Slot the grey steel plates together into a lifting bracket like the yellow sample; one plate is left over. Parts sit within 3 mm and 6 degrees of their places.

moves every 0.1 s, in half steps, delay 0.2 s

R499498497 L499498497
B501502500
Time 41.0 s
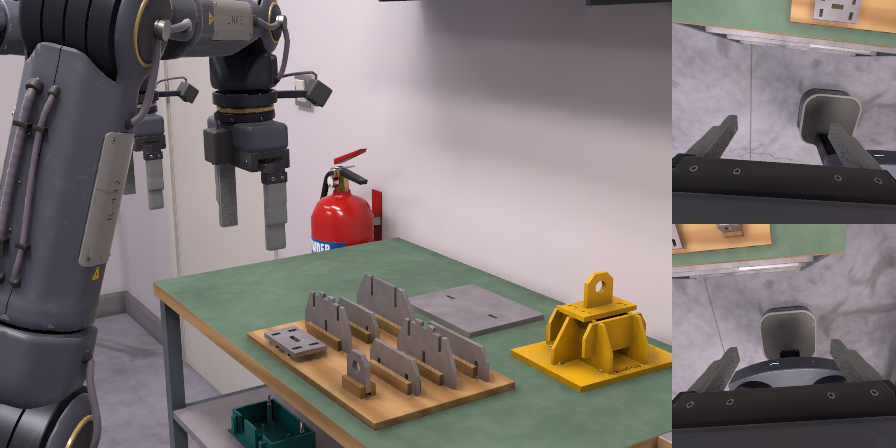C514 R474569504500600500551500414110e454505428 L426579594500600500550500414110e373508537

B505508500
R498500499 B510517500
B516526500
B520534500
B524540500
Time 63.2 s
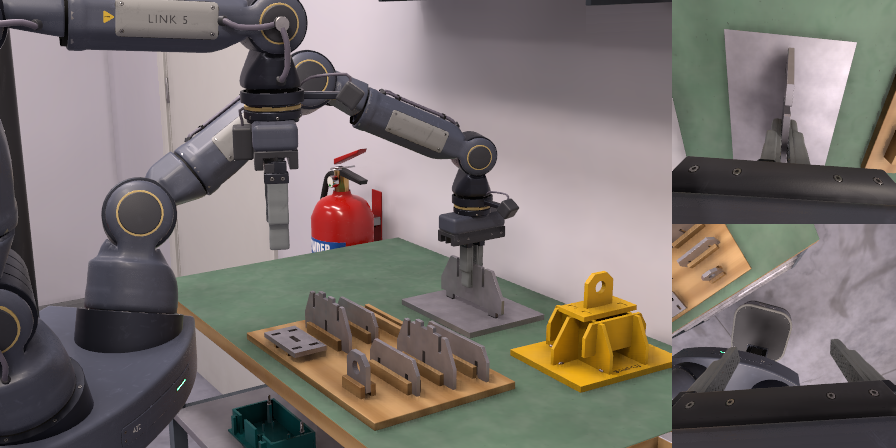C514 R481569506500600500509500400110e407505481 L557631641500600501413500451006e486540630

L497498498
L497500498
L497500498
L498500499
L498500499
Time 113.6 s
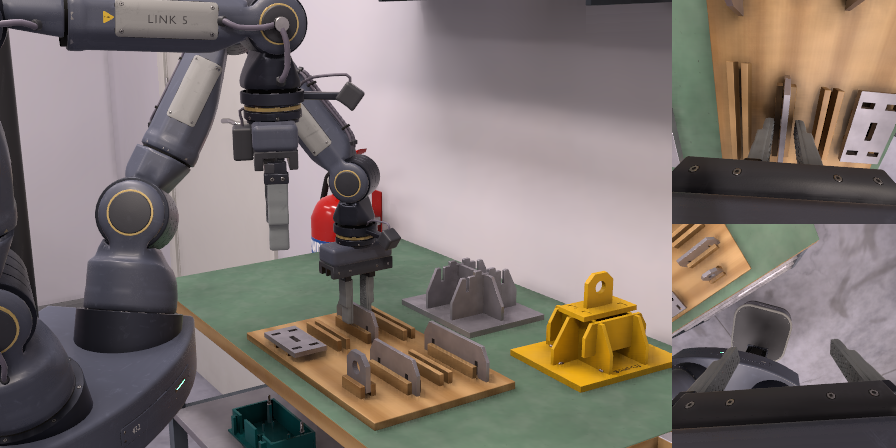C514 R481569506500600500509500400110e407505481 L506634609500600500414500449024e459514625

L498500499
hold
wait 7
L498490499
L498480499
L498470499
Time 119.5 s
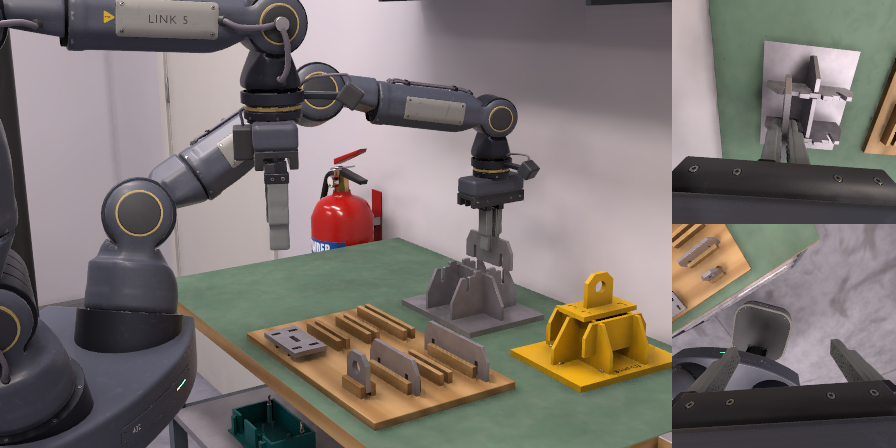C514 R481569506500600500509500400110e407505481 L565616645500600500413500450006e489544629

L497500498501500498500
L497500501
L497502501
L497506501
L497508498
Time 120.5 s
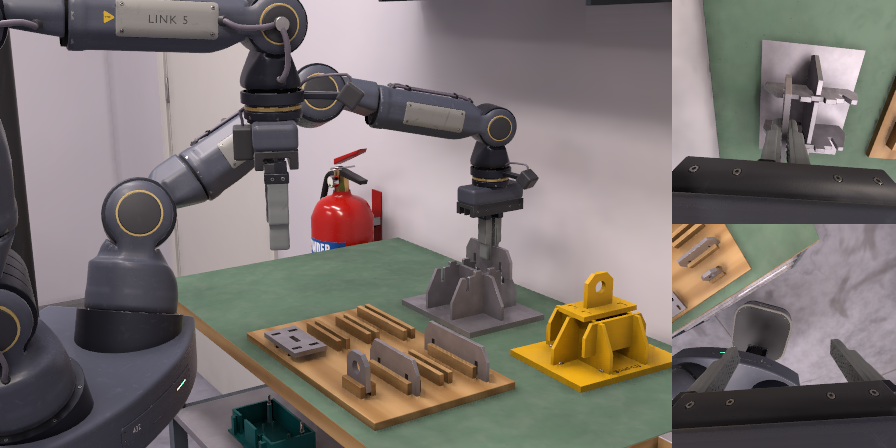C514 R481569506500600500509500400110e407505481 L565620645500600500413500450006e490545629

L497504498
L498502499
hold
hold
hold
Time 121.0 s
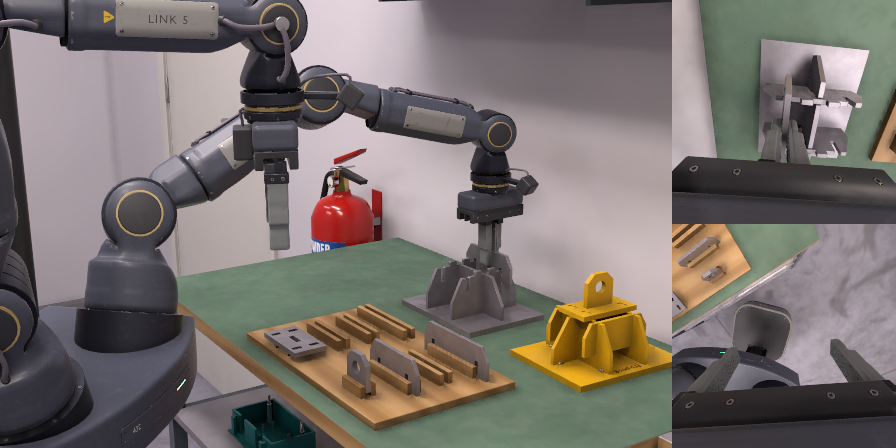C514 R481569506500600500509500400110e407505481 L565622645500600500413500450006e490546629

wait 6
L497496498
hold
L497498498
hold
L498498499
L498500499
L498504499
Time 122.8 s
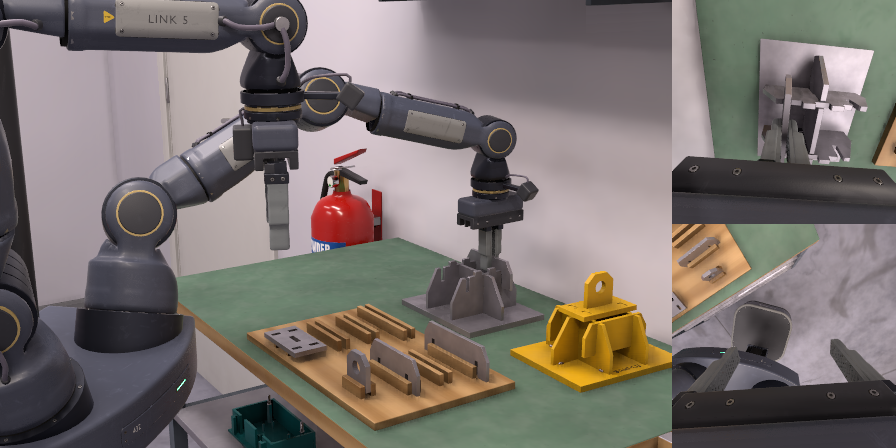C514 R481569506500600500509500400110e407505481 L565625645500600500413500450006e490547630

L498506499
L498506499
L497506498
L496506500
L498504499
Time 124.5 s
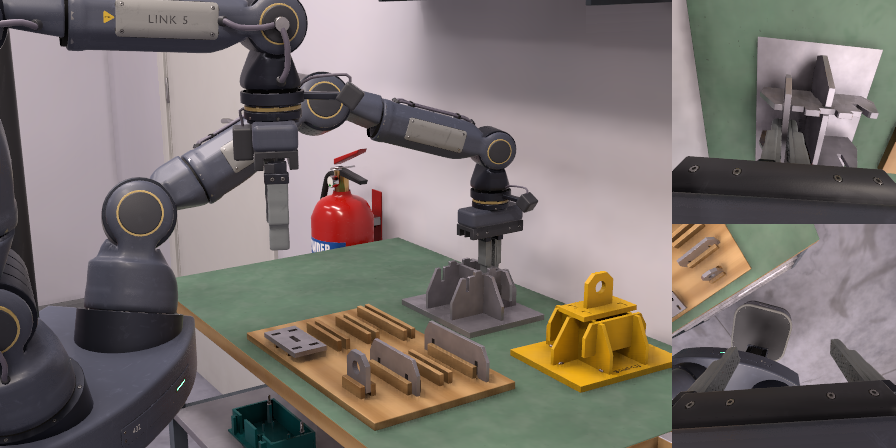C514 R481569506500600500509500400110e407505481 L565629645500600500413500450006e491548630

hold
hold
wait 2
L498488499
L498478499
L498470499
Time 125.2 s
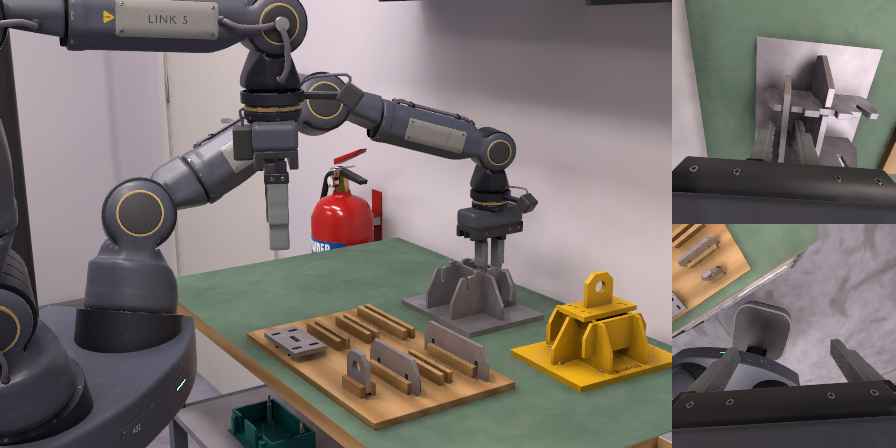C514 R481569506500600500509500400110e407505481 L565630645500600500413500450021e491548630

L497468498
L497466498
L497462498
L494458494
L490456489
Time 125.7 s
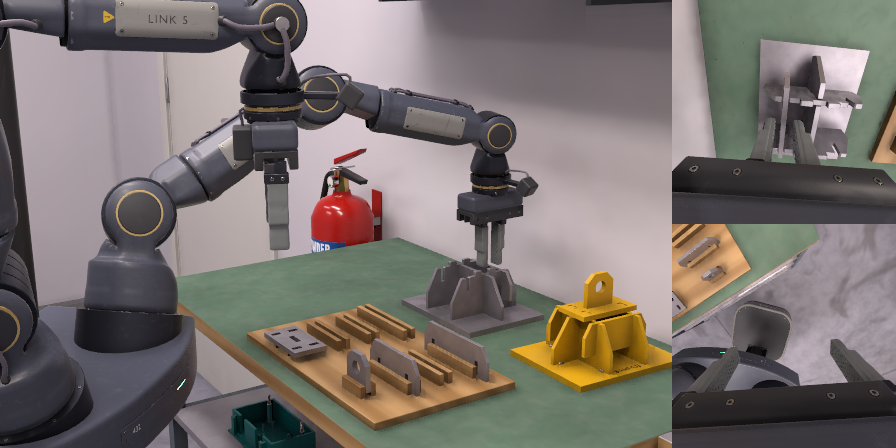C514 R481569506500600500509500400110e407505481 L565622645500600500413500450021e490546629

L485464479
L480470468
L474482458
L472492454
L470498450
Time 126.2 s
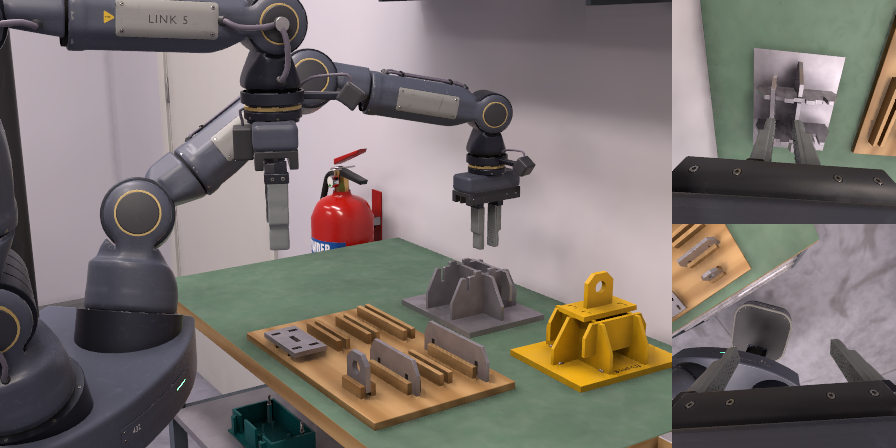C514 R481569506500600500509500400110e407505481 L562613640500600500413500450021e486539628

L468498449
L466498445
L466498445
L465498443
L467498444
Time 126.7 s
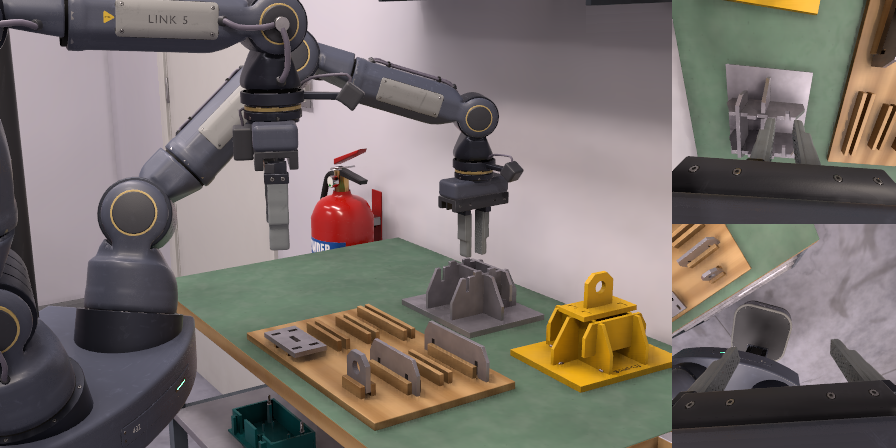C514 R481569506500600500509500400110e407505481 L554613626500600500413501450021e480530624

L465498443
L463496442
L463498439
L463498439
L463498439
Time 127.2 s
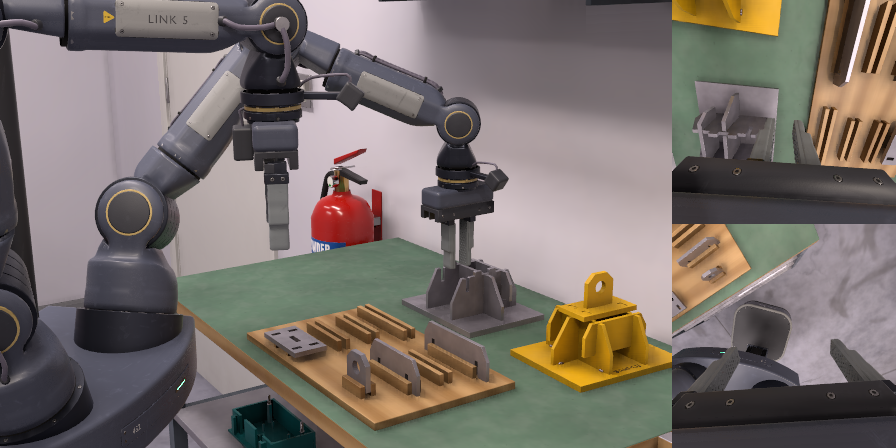C514 R481569506500600500509500400110e407505481 L546613610501600500413501450021e475523620

L463496439500498500500
L463498442
L465498443
L465500443
L463500442
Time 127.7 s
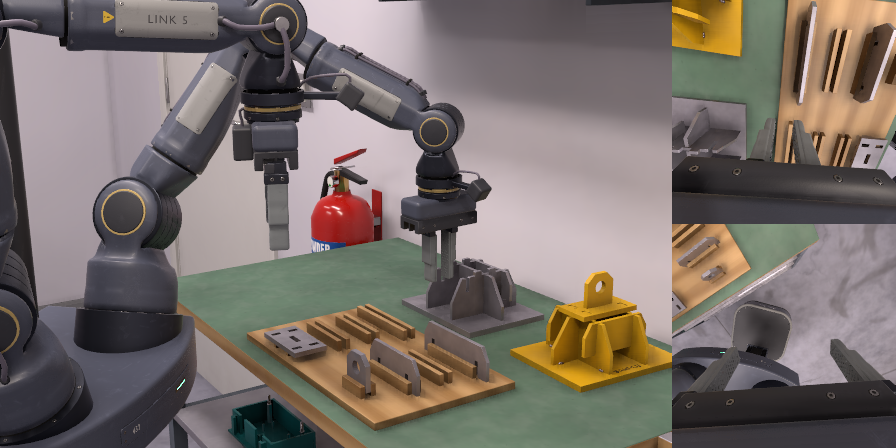C514 R481569506500600500509500400110e407505481 L537613594501600501414501449021e470518616

L464498444
L465498443
L467498444
L467498447
L468498449
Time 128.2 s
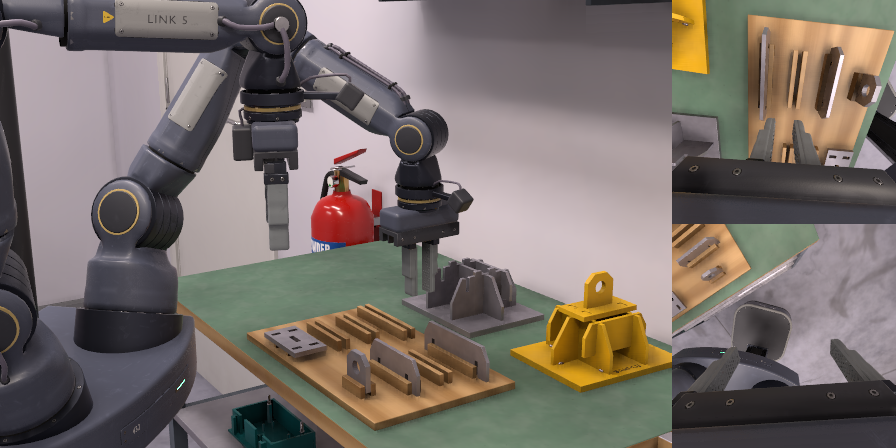C514 R481569506500600500509500400110e407505481 L528613578501600501414501449021e467516611

L467502451
L470508453
L474516458
L481528469
L486538482
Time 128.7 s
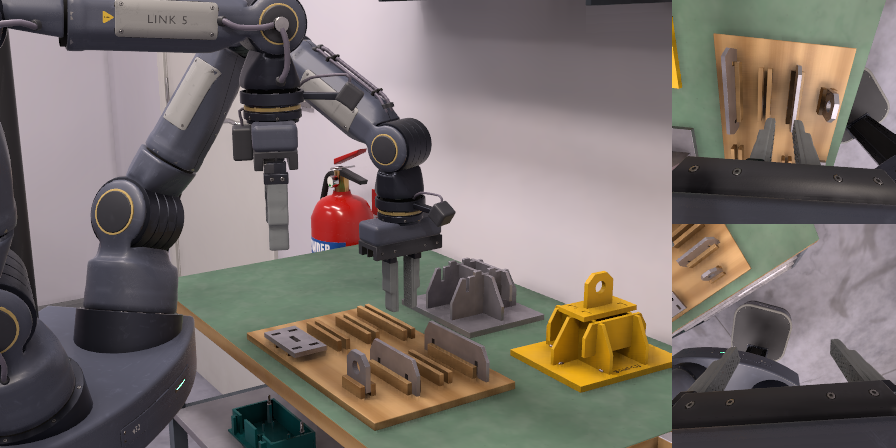C514 R481569506500600500509500400110e407505481 L520614565501600501414501449021e467514606

L493542493
L497544498
L499542502
L499538502
L499532502
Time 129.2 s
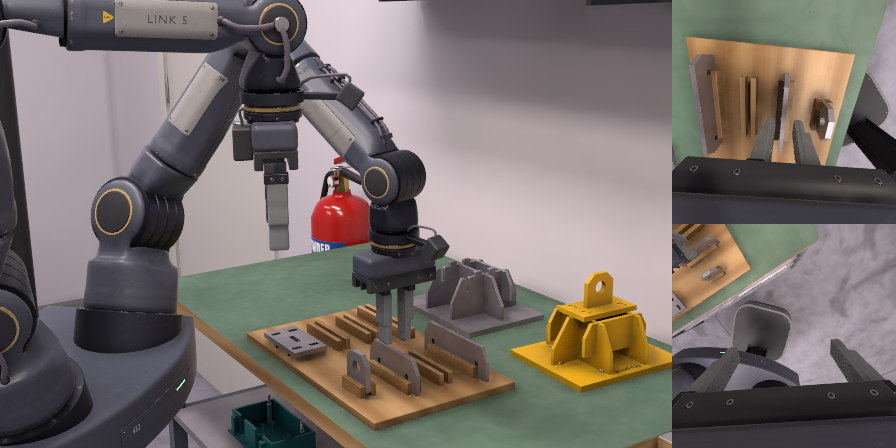C514 R481569506500600500509500400110e407505481 L518625561500600500414500449021e471517602

L497528501
L497526501
L499522502
L499512502
hold
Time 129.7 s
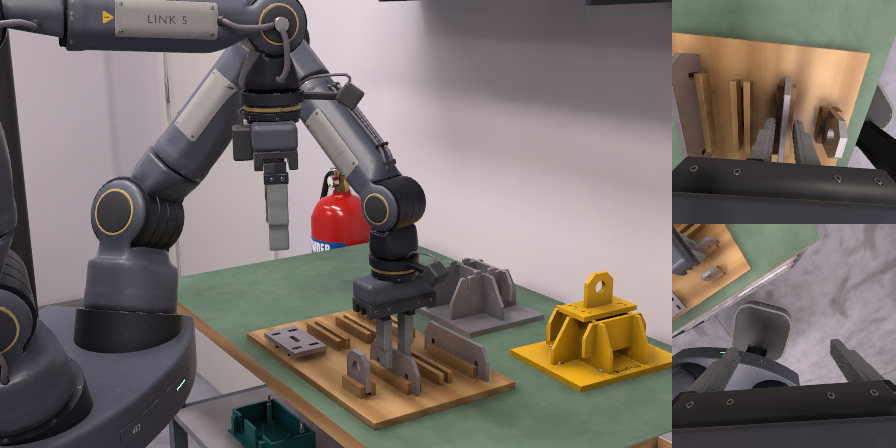C514 R481569506500600500509500400110e407505481 L518634561500600500414500449021e475520599

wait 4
L500500500
hold
L499498502
hold
hold
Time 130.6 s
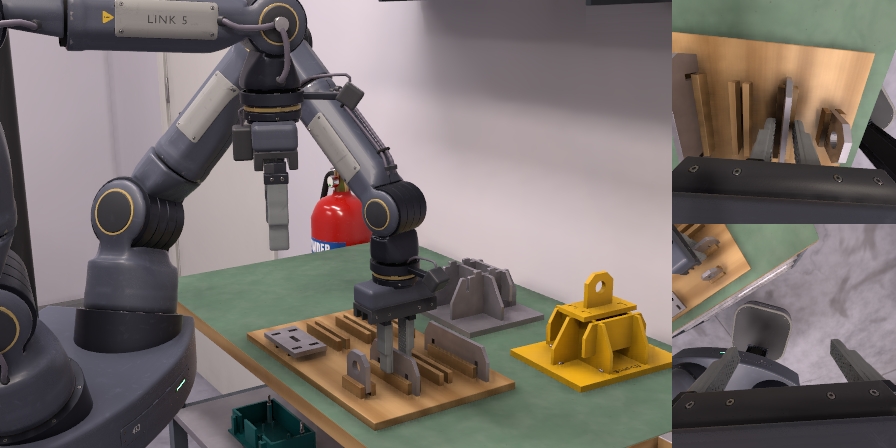C514 R481569506500600500509500400110e407505481 L518635561500600500414501449021e476521599

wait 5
L497500501500500500492
hold
hold
hold
L498498499500500500487
hold
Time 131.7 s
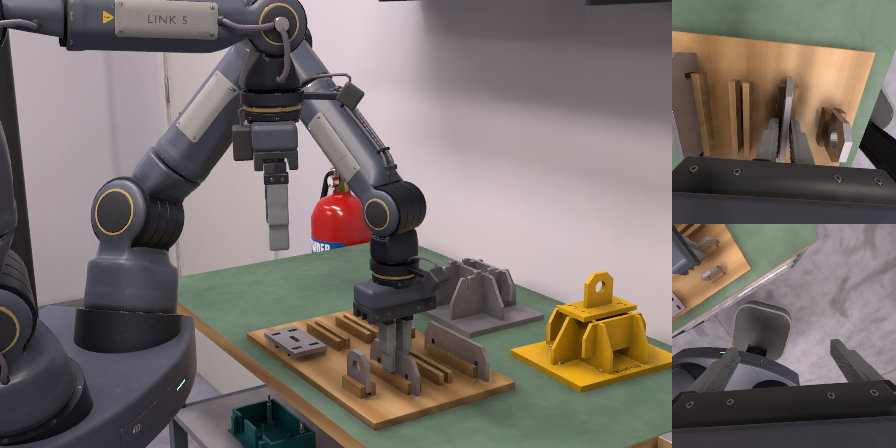C514 R481569506500600500509500400110e407505481 L518635562500600500414500449013e476521599

hold
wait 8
L497490501
L497480501
L497470501
L498464499
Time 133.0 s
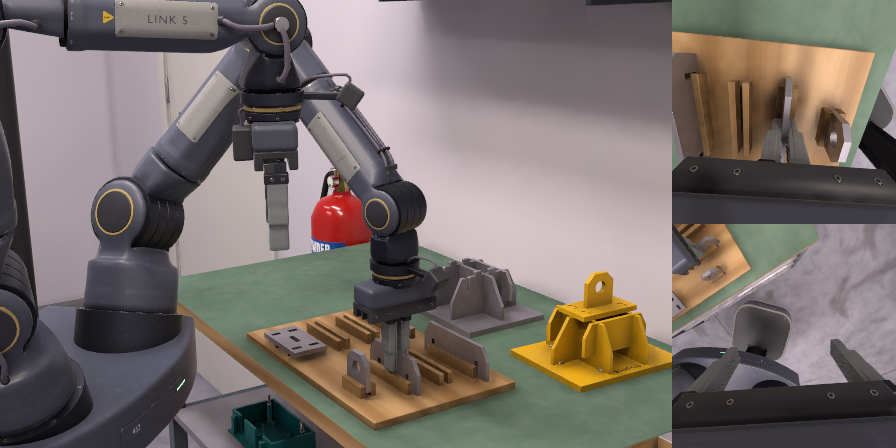C514 R481569506500600500509500400110e407505481 L518634561500600500414500449006e476521599

L498460499
L497460501
L499456502
L497452501
L497450501
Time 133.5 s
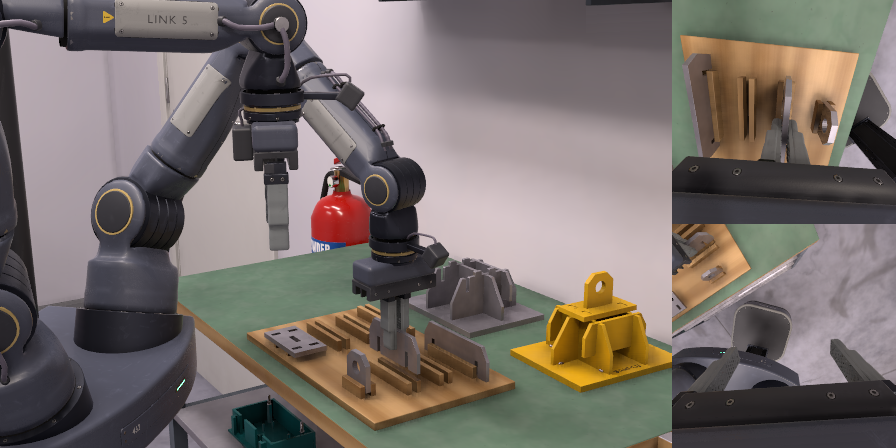C514 R481569506500600500509500400110e407505481 L518625561500600500414500449006e472517601

L500448504
L506448513
L510456525
L515472540
L522484552
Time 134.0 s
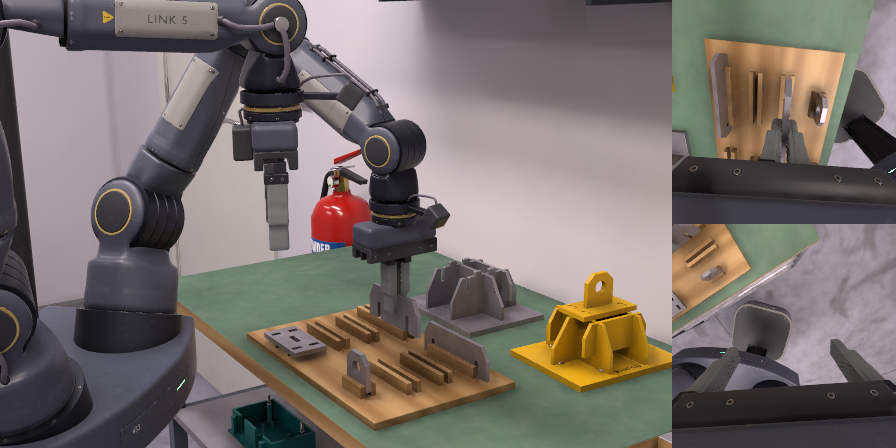C514 R481569506500600500509500400110e407505481 L519612563500600500414500450006e466514605

L523494557
L523496557
L523498557
L524498560
L525498563
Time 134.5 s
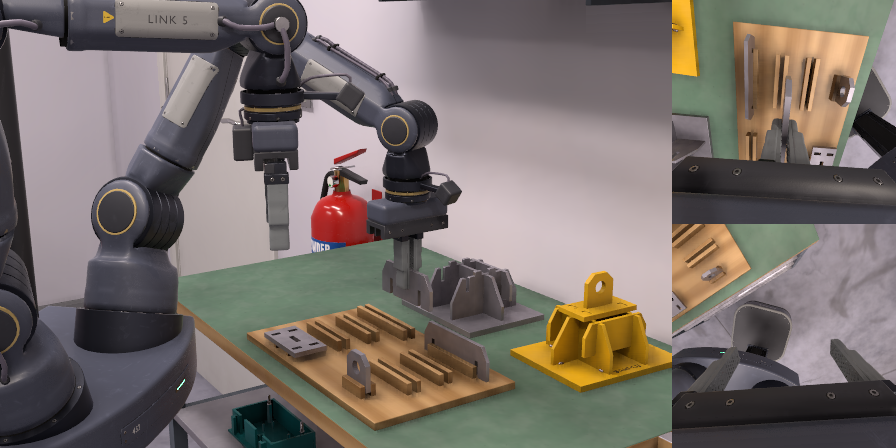C514 R481569506500600500509500400110e407505481 L524609576500600500414500449006e464513611

L523496562
L523496562
L524496560
L524498560
L524498560
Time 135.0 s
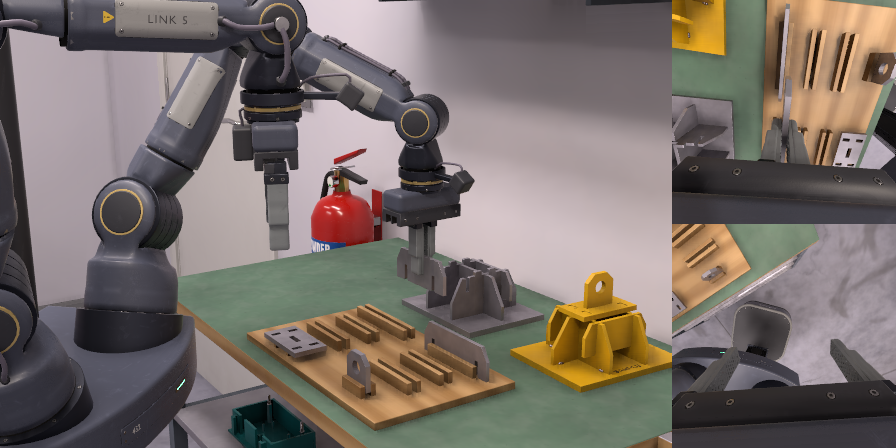C514 R481569506500600500509500400110e407505481 L531608593500600500414500449006e465515616

L522496559
L523496557
L523496557500502500500
L523496557
L522498556
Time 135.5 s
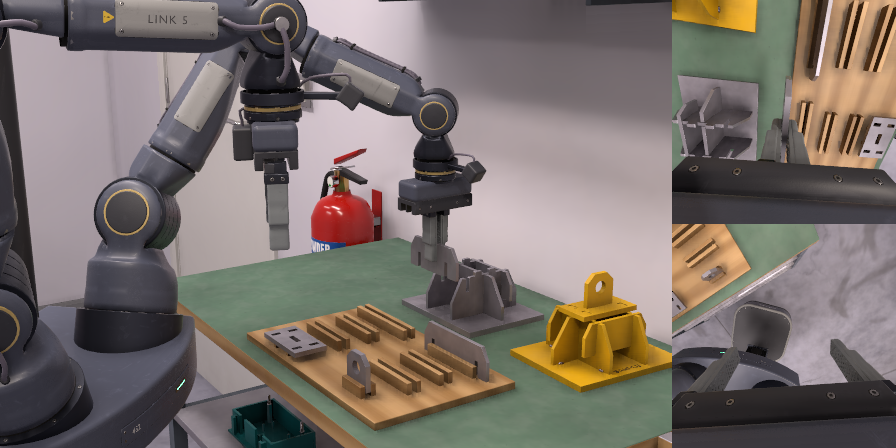C514 R481569506500600500509500400110e407505481 L538608609500600500414500449006e467517620

L519498552
L517496548
L518496547
L518498547
L517500541
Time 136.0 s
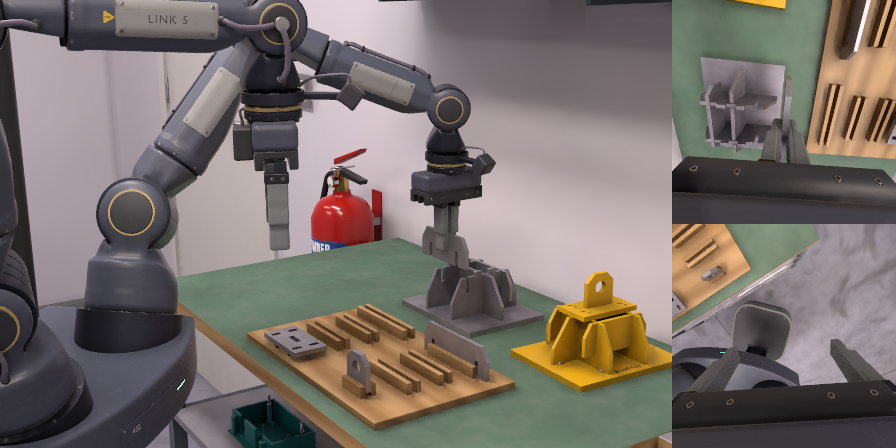C514 R481569506500600500509500400110e407505481 L544608624500600500413500450006e471521624

L514506537
L512514529
L507520519
L503522507
L499520502
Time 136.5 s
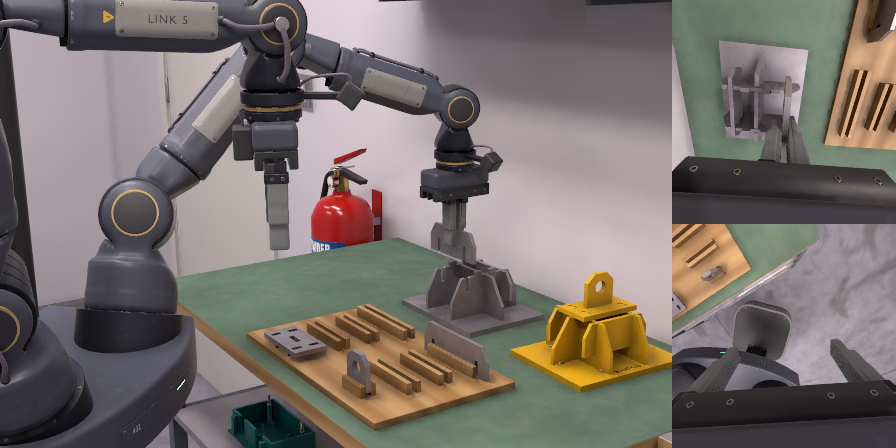C514 R481569506500600500509500400110e407505481 L549611635500600500413500450006e475526627

L497518498
L497510498
hold
hold
hold
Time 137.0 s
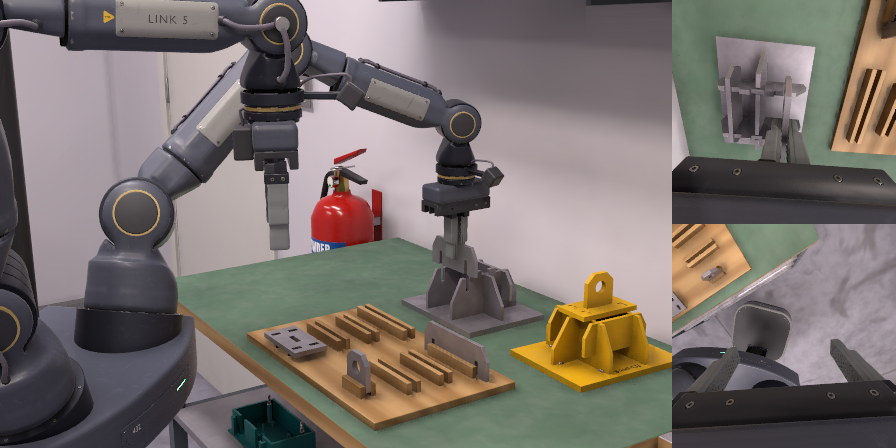C514 R481569506500600500509500400110e407505481 L549617636500600500413500450006e477528628

hold
hold
hold
L497494498
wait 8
L498498499
L499500497
L498500496
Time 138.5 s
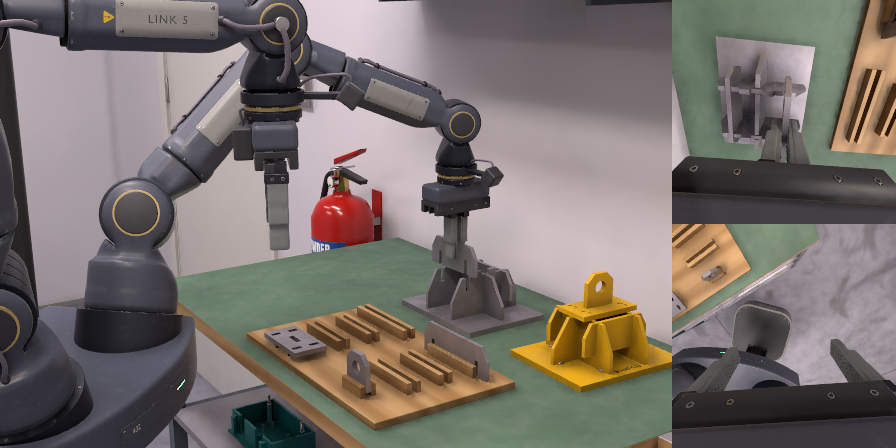C514 R481569506500600500509500400110e407505481 L549616636500600500413500450006e477528627

L497500498
hold
L498500499
L498502499
L498504499
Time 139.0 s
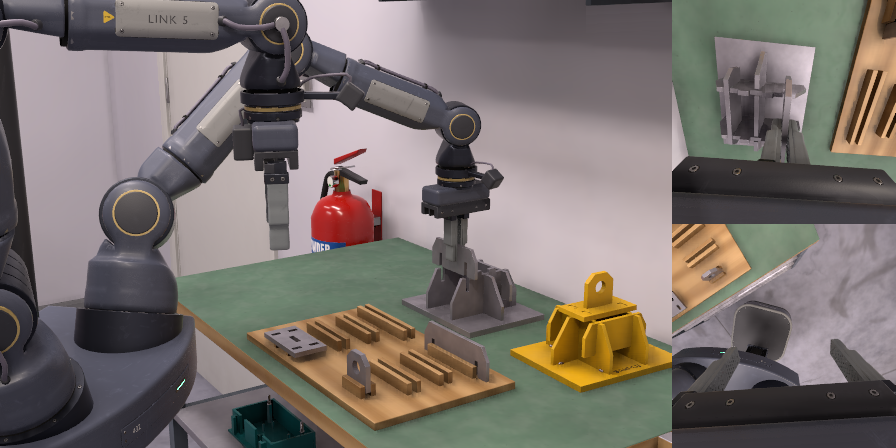C514 R481569506500600500509500400110e407505481 L549617635500600500413500450006e477528627

L496506500
L496506500
L497506498
L498506499
L498506499
